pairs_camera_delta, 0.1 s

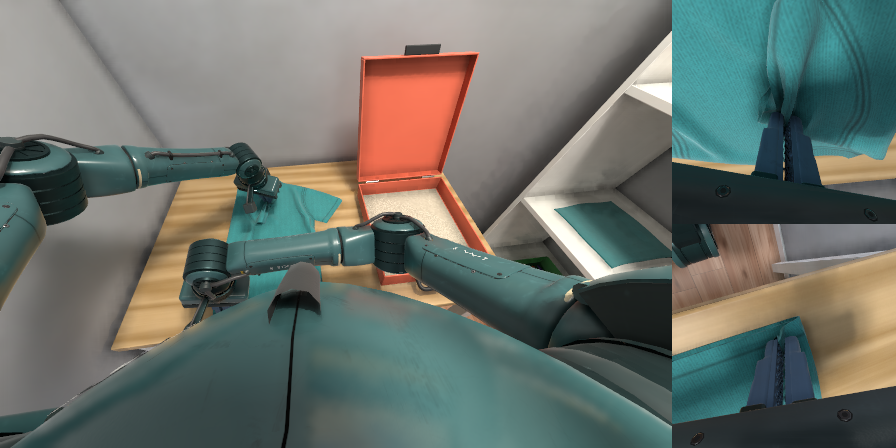R -253 187 501, -28 61 74, -95 -7 -30, 5. L -215 -81 702, -4 29 96, -97 -24 4, 4. Base. Camera 534, 0 -60 -80

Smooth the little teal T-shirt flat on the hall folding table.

R: position x=+4 y=-1 z=-1 rotation rx=+0.0 ry=+0.4 rz=-0.3 grip=+36 | L: position x=+4 y=+1 z=-1 rotation rx=-0.5 ry=+0.0 rz=+0.0 grip=+40
